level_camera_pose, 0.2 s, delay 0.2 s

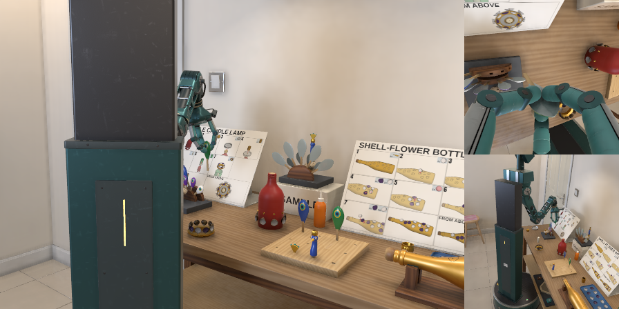R -84 209 1433, 32 93 -18, 28 -28 -92, 6, tips 0 -10 150, 8 5 150, -12 7 152. Base. Camera 424, 0 16 99, 100 -2 0
R479552608532593482528472408006t500500500i500500500m500500500 B500500500

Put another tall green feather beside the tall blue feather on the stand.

R467560616529592472529464411000t498506497i489502495m522486484
